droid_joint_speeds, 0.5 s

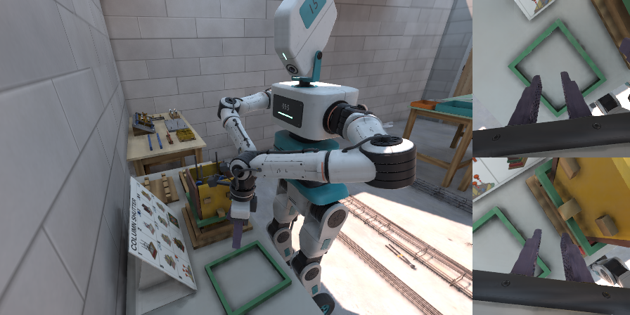R joints 91 -18 -111 73 84 -83 132, 425 93 879, 24 -23 -94, -63 -77 3, 34. L joints 97 55 -108 107 88 -71 27, 466 255 919, 9 -5 -99, -42 -91 1, 34. Torso joints 401. Base. Camera 632 719 1439, -32 -84 -44, -93 37 -3

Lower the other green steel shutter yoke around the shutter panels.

[-0.01, 0.02, -0.02, 0.41, -0.44, 0.25, -0.80, 0.74, -0.11, -0.36, -0.05, -0.69, 0.39, -0.18, 0.90, 0.73, 0.000, 0.000, 0.000, 0.000]
